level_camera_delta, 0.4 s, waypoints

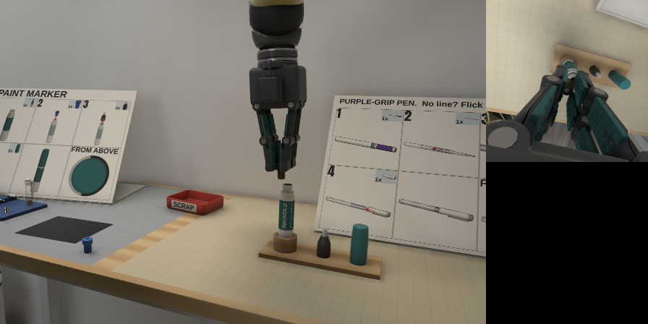R 64 107 625, 7 100 -3, 91 -7 -40, 12. Camera 269, 0 18 98, 100 -2 0

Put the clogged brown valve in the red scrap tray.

R470490540501502501488
